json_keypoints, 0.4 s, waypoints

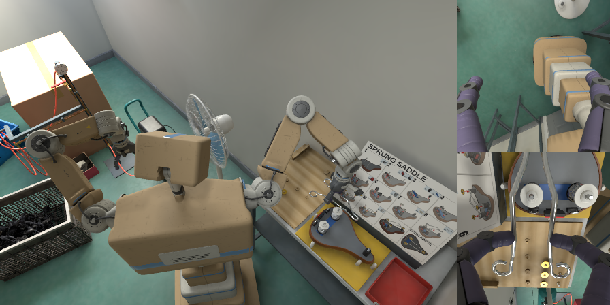R 69 -583 191, -2 -2 -100, -52 86 -1, 40, tips 0 -30 131, 0 26 130. L 331 238 264, 0 0 -100, 0 -100 0, 126, tips 0 75 146, 0 -74 147. Base. Camera -448 -146 1203, 63 -3 -77, -13 -99 -7
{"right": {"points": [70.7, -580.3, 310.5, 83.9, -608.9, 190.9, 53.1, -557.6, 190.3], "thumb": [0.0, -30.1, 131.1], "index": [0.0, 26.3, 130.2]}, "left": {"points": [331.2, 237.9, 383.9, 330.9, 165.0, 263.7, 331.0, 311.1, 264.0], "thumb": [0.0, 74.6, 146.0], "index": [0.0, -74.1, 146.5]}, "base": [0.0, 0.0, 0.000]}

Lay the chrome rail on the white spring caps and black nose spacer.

{"right": {"points": [-32.0, -597.7, 309.2, -19.8, -618.1, 189.4, -44.0, -580.1, 189.0], "thumb": [0.0, -14.7, 124.2], "index": [0.0, 3.2, 119.0]}, "left": {"points": [331.0, 237.8, 384.0, 330.8, 165.0, 263.8, 330.8, 311.1, 264.1]}}
